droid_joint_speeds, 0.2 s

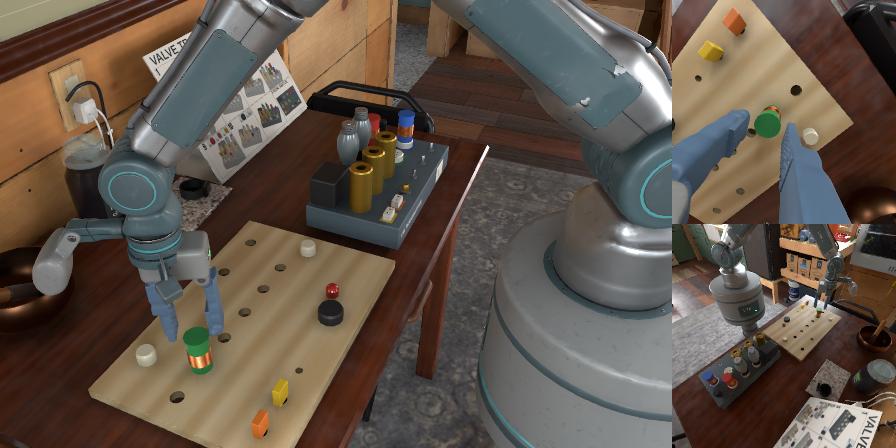R joints -40 45 96 -1 40 87, 483 371 103, 0 -1 -100, 73 68 0, 43. Torso joints 184. Camera -32 693 696, 48 -64 -59, -80 -60 0

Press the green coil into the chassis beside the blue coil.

[-0.01, 0.01, 0.00, 0.00, -0.01, 0.01, 0.52, 0.000]
